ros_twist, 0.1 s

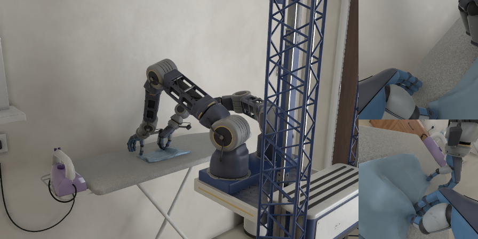R 785 5 894, 5 4 -100, 7 100 4, 1, tips 13 35 102, 18 49 105, 3 49 104, -11 45 102. L 816 157 901, 10 1 -99, -99 -8 -10, 47, tips 13 -10 105, 17 -69 106, 3 -69 105, -10 -69 102. Camera -619 1012 1498, 76 -60 -25, -62 -79 0

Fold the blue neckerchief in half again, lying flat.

right_twist: {linear: {x: -0.019, y: 0.005, z: 0.007}, angular: {x: 0.00, y: 0.00, z: 0.00}}
right_gripper: {position: 0.000}
right_thumb: {thumb_x: 0.000, thumb_y: 0.000, thumb_z: 0.000}
right_index: {index_x: 0.000, index_y: 0.000, index_z: 0.000}
right_middle: {middle_x: 0.000, middle_y: 0.000, middle_z: 0.000}
right_ring: {ring_x: 0.000, ring_y: 0.000, ring_z: 0.000}
left_twist: {linear: {x: -0.013, y: 0.006, z: -0.022}, angular: {x: 0.00, y: 0.00, z: 0.00}}
left_gripper: {position: 0.047}
left_thumb: {thumb_x: 0.000, thumb_y: 0.000, thumb_z: 0.000}
left_index: {index_x: 0.000, index_y: 0.000, index_z: 0.000}
left_middle: {middle_x: 0.000, middle_y: 0.000, middle_z: 0.000}
left_ring: {ring_x: 0.000, ring_y: 0.000, ring_z: 0.000}
